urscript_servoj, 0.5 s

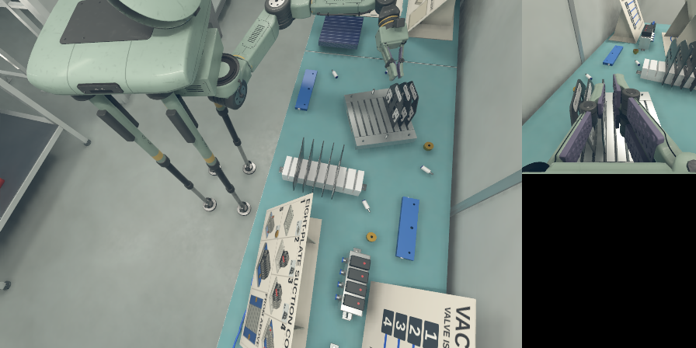R joints -67 98 85 79 17 72 77, 789 45 200, 15 -93 -35, -99 -15 -2, 10. Torso joints 617. Base. Camera 501 -627 947, -15 37 -91, 99 8 -13
servoj([-1.1721, 1.7111, 1.4770, 1.3758, 0.2971, 1.2637, 1.3385])
rq_move(234)
set_torso([0.617])
set_base([0.000, 0.000, 0.0000])

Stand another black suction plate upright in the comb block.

servoj([-1.1270, 1.9555, 1.4515, 1.5772, 0.4663, 1.1980, 1.1390])
rq_move(221)
set_torso([0.618])
set_base([0.000, 0.000, -0.0001])
